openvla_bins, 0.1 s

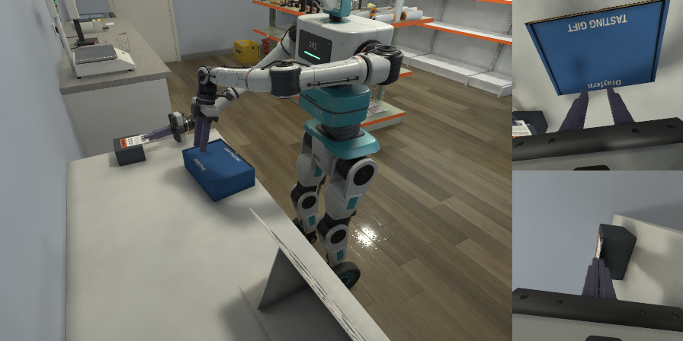R -473 -143 1360, -82 38 -42, 7 80 59, 0. L -207 -91 1155, -20 87 45, 54 48 -69, 40. Base. Camera 1522, -1 -81 -58

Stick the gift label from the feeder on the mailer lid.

128 127 127 128 128 128 0 128 128 128 128 128 128 80 128 128 128
